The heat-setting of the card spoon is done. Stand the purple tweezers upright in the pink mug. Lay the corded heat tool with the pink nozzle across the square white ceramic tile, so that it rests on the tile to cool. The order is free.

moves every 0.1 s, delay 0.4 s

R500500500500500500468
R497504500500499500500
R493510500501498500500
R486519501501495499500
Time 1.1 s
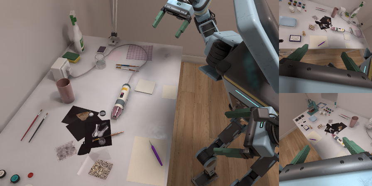C545 R527615452445561443429501570110e588641521 L555626335439567543545485588110e612642260

R478529501501493499500
R472537501502491499500
R470540501503490499500
R470542502503490499500e492507499
R470542502502490499500e489506499
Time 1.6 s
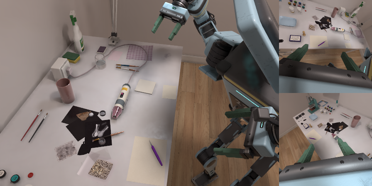C545 R520623452449562440424501565078e588644521 L555626334439567543545485588110e612642260

R469542502502490500500e486504499
R469542502503490500500e482501499
R469541501503490499500e478497499
R469541501503490499500e475496498
R469542502503490499500e473496497
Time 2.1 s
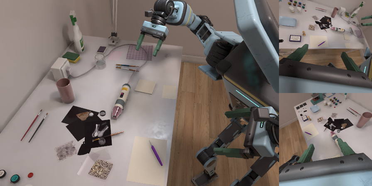C545 R505644453462565434414500550078e585647521 L555626334439567543545485588110e612642260

R470542502503490499500e470496495
R474542500502492499500e472497494
R479540497501494500500e476496494
R486539494501496500500e482498495
R492538491e487500496
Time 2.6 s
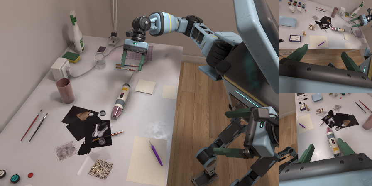C545 R488667454477569432405500532078e572646520 L555626334439567543545485588110e612642260

R496529491501500500500
R499518494
R500510497
R500504499
R500501500
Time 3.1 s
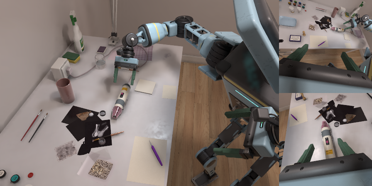C545 R479689451484571431403500523078e560645517 L555626334439567543545485588110e612642260

R500501500
hold
hold
R500501499
R499506497
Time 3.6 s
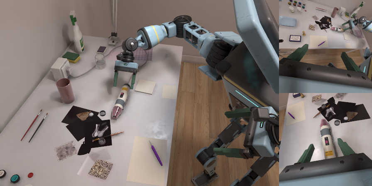C545 R479692449483571431403500524078e559645516 L555626334439567543545485588110e612642260

R498512496
R497519493
R497525491
R498525491e491502496
R498521494500501500500
R498513496
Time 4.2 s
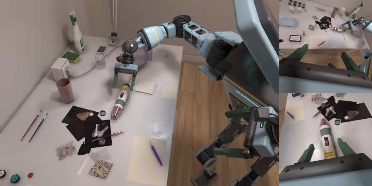C545 R478695448483571431403500524078e557644516 L555626334439567543545485588110e612642260

R500508498
hold
R500501500
R500500500500500500460
R500500500500500500460
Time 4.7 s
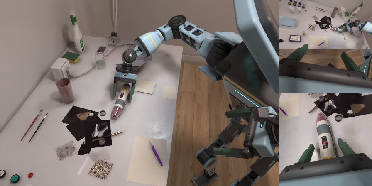C545 R477707444483571432403500524078e552644514 L555626335439567543545485588110e612642260

R500500500500500500460
R500500500500500500460
R500500500500500500460
R500500500500500500490
R500498500500500500490
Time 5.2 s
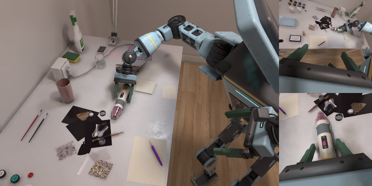C545 R477708444483571432403500524062e552644514 L555626334439567543545485588110e612642260

R500489500500500500490
R500479499
R500474499
R500475500
R500484500
hold
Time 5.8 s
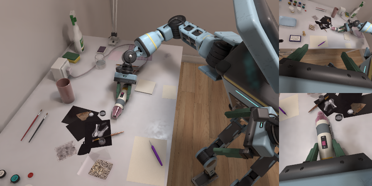C545 R477706444483571432403500525045e553644514 L555626335439567543545485588110e612642260

hold
hold
R505498505500498500500
R512498512500495500500e512506504
R522498521499492500500e522509507
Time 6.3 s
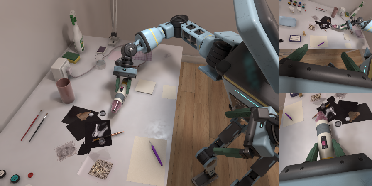C545 R477697444483571432403500524045e554643515 L555626335439567543545485588110e612642260

R530498528499490500500e528509508
R535498532500488500500e531507508
R536497534500487500500e529507506
R536498533500488499500e528504505
R533498531500489499500e525501504
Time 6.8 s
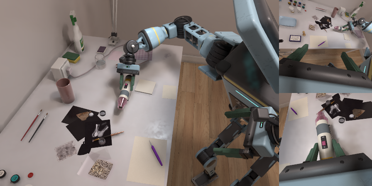C545 R484696451489571430401500516045e560646517 L555626334439567543545485588110e612642260

R525498524500491500500e516502502
R516499515500494500500
R508499507
R503499502500499499500
hold
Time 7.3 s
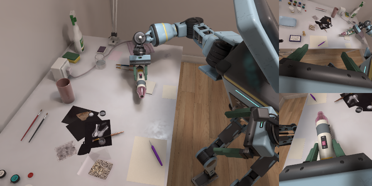C545 R503695468504571430400500494045e575648520 L555626335439567543545485588110e612642260

hold
hold
R501503502
R503508503
R505513505
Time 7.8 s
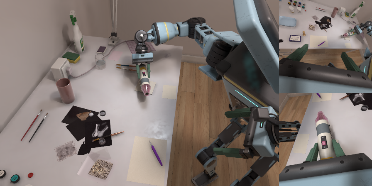C545 R506695471507571430401500490045e578649520 L555626335439567543545485588110e612642260

R505517506
R505517505
R503514503e502506499
R502510502
R501506501500500500527
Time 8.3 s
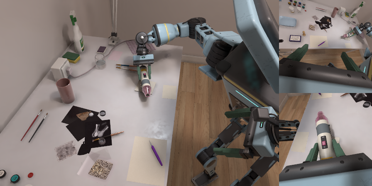C545 R508701473507571430401500490045e579649520 L555626335439567543545485588110e612642260

hold
hold
hold
hold
hold
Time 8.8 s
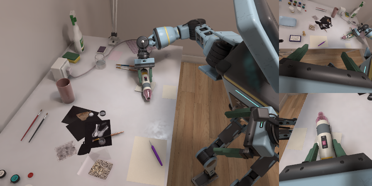C545 R509706473507571430401500490063e580651520 L555626334439567543545485588110e612642260

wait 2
R500494502
R499486504
R499474508
R498464511e502495501
R498458515
R497455517500500500462
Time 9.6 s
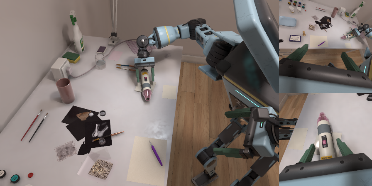C545 R509704474507571430401500490072e580650520 L555626335439567543545485588110e612642260

R498459508500499500500
R499465494499498500500e494497500
R500474476499497500500
R501481460500496500500
R502487450500496499500
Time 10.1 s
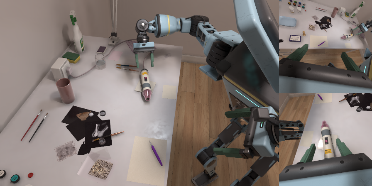C545 R508683482507571430400500490061e581646521 L555626335439567543545485588110e612642260

R503490447499496500500e484499498
R503492446499496500500e480500497
R503495446499496500500e476496496
R503499446499495500500e472494494
R503500445499495500500e468494492
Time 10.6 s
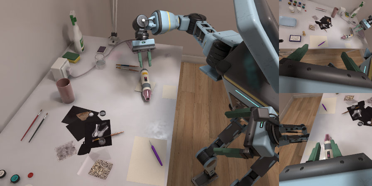C545 R508671463512571431401500484034e576643520 L555626334439567543545485588110e612642260

R503503445499496500500e466492490
R503507446499496500500e464493487
R502509447499496500500
R502510447499496500500
R503514448499496500500
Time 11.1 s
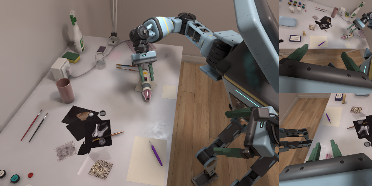C545 R510669433518571432403500475034e562641518 L555626334439567543545485588110e612642260

R503516448499496500500
R502518449499496500500
R502522452499497501500
R503526458499497501500e468499468
R503530466e474500470
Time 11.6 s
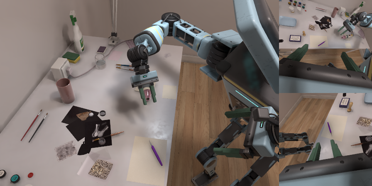C545 R511676401525570433406501466034e535636504 L555626335439567543545485588110e612642260

R503534477e482504477
R504536486500500500500e487506482
R503528492e492508488
R501517495e496504495
R500508498e498502497
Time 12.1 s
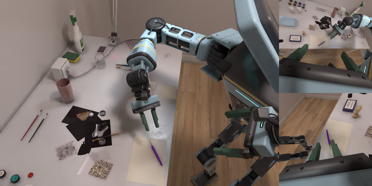C545 R513689380528569434408500462034e521636490 L555626334439567543545485588110e612642260

R500503499
R500502500
hold
hold
hold
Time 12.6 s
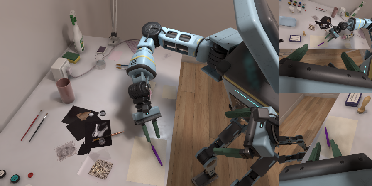C545 R514699377528569434408500462034e516638484 L555626334439567543545485588110e612642260

R500505497
R500511494
R500517491500501500500
R501520490
R501519493
R501515496
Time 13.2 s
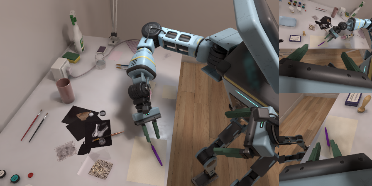C545 R514700376528570434408500462034e516639484 L555626335439567543545485588110e612642260

R500510498
R500506499
hold
hold
R501505500
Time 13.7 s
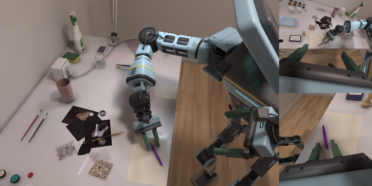C545 R514710372527570433407500462034e513642478 L555626334439567543545485588110e612642260

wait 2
R501501500
R501498500501500499490
R500498500501500500490
R500498500500500500467
hold
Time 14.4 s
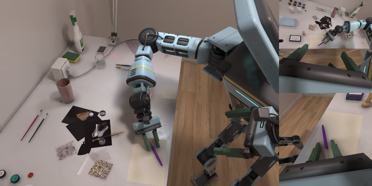C545 R514710372527569433407499462034e513643478 L556626335439567543545485588110e612642260

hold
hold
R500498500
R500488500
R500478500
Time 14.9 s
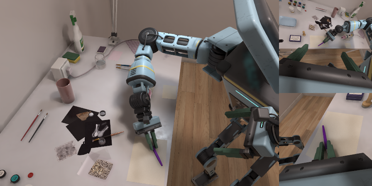C545 R514710372527569433407500462009e513642478 L555626334439567543545485588110e612642260

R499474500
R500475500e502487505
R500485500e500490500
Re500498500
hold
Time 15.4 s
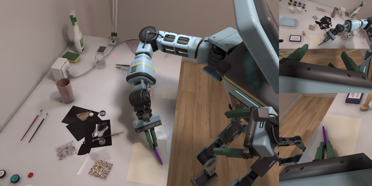C545 R514703372527569433407500463010e514640480 L555626335439567543545485588110e612642260

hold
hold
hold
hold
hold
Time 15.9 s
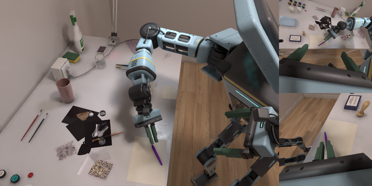C545 R514698372527569433407500462009e514638481 L555626334439567543545485588110e612642260

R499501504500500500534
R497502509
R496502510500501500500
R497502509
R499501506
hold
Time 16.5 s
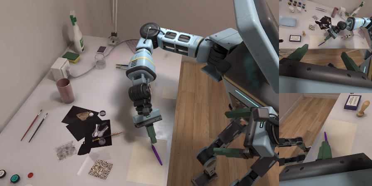C545 R514698373527569433407500462000e514638481 L555626334439567543545485588110e612642260

R499500501
hold
hold
hold
R501506497
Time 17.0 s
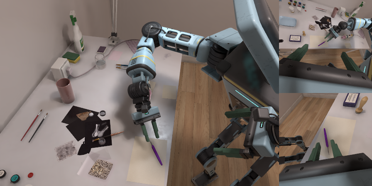C545 R513699377527569433407500463034e516638484 L555626335439567543545485588110e612642260

R503513495
R504519492
R503522491500501500500
R502520493
R502515496
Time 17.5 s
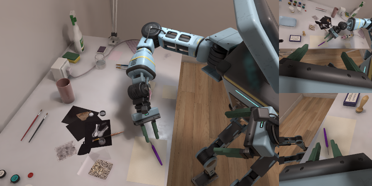C545 R513701376527569433407500463034e516639484 L555626335439567543545485588110e612642260

R501510499
R500506499
R501505500
hold
hold
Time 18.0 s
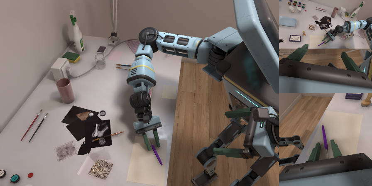C545 R514710372526569433407500464034e513642479 L555626335439567543545485588110e612642260

R501502500
R501498500501500500490
R500498500501500500490
R500498500501500500469
R500499500
hold
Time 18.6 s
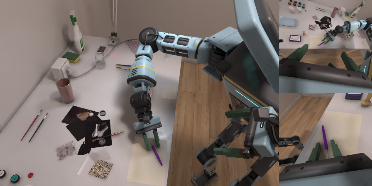C545 R514710372526569433407500464031e513642479 L555626334439567543545485588110e612642260

hold
R500498500
R500489500
R500478500
R500474500e502487505
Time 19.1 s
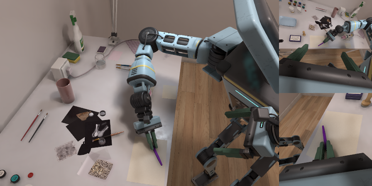C545 R514710372526570433407500464009e513642479 L555626334439567543545485588110e612642260

R499475500
R500485500
hold
hold
hold
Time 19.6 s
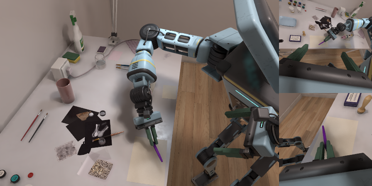C545 R514700372525570433407500464009e514639480 L555626335439567543545485588110e612642260

R497493502500499501500
R493485504501498502500
R486476509502497503500
R480471514504495505500
R473472519506493508500
R467477522508492510500
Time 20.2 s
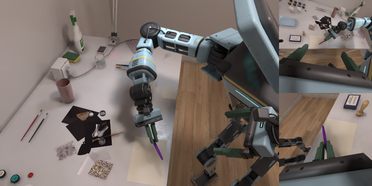C545 R514697373526570433407499464009e515637482 L555626334439567543545485588110e612642260

R463480525508490511500
R462483526509489512500e498489498
R462485527509489513500e499488495
R461485526509490513500
R460484527510490512500
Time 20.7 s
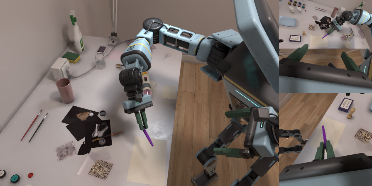C545 R500682383523580444413491452009e516632484 L555626334439567543545485588110e612642260

R460483527510489512500
R460484526509489513500
R460485526509490513500
R459486527509490513500e497490492
R459488527509489513500e497490492
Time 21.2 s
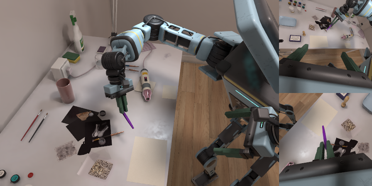C545 R481673397514591460426483435009e515627482 L555626334439567543545485588110e612642260

R459489527510489513500e497491491
R458491527510489513500
R458491527509490513500
R458490526509490513500
R458490526509489513500
